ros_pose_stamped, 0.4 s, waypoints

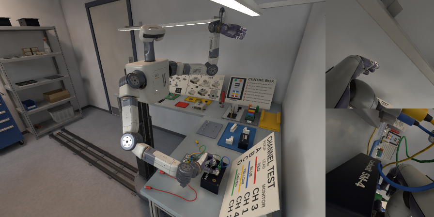R 620 -187 79, 81 51 -30, -51 86 5, 12, tips 17 28 106, 17 66 108, 7 44 74, -10 40 66, -21 39 60. L 509 245 722, 34 -93 -14, -92 -36 16, 96, tips 15 12 123, 21 -106 124, 4 -106 125, -13 -107 122, -28 -104 102. Base. Camera 763 -825 722, -55 72 -43, 81 58 -6
right_pose: {position: {x: 0.6205, y: -0.1874, z: 0.0793}, orientation: {x: -0.200, y: 0.780, z: 0.179, w: 0.565}}
right_gripper: {position: 0.0121}
right_thumb: {thumb_x: 0.0175, thumb_y: 0.0277, thumb_z: 0.1062}
right_index: {index_x: 0.0173, index_y: 0.0660, index_z: 0.1078}
right_middle: {middle_x: 0.0067, middle_y: 0.0436, middle_z: 0.0737}
right_ring: {ring_x: -0.0098, ring_y: 0.0401, ring_z: 0.0660}
right_little: {little_x: -0.0215, little_y: 0.0387, little_z: 0.0597}
left_pose: {position: {x: 0.5092, y: 0.2449, z: 0.7219}, orientation: {x: 0.652, y: -0.379, z: 0.505, w: 0.420}}
left_gripper: {position: 0.0960}
left_thumb: {thumb_x: 0.0150, thumb_y: 0.0120, thumb_z: 0.1231}
left_index: {index_x: 0.0211, index_y: -0.1056, index_z: 0.1242}
left_middle: {middle_x: 0.0040, middle_y: -0.1062, middle_z: 0.1253}
left_ring: {ring_x: -0.0126, ring_y: -0.1069, ring_z: 0.1215}
left_little: {little_x: -0.0282, little_y: -0.1044, little_z: 0.1022}
base: {forward: 0.0000, left: 0.0000, turn_left: 0.000}

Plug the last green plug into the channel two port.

right_pose: {position: {x: 0.5517, y: -0.2455, z: 0.1033}, orientation: {x: -0.213, y: 0.889, z: 0.128, w: 0.385}}
right_gripper: {position: 0.0111}
right_thumb: {thumb_x: 0.0174, thumb_y: 0.0286, thumb_z: 0.1064}
right_index: {index_x: 0.0180, index_y: 0.0663, index_z: 0.1080}
right_middle: {middle_x: 0.0066, middle_y: 0.0436, middle_z: 0.0738}
right_ring: {ring_x: -0.0098, ring_y: 0.0403, ring_z: 0.0653}
right_little: {little_x: -0.0213, little_y: 0.0388, little_z: 0.0599}
left_pose: {position: {x: 0.5089, y: 0.2442, z: 0.7218}, orientation: {x: 0.652, y: -0.380, z: 0.505, w: 0.420}}
base: {forward: -0.0001, left: 0.0000, turn_left: 0.000}
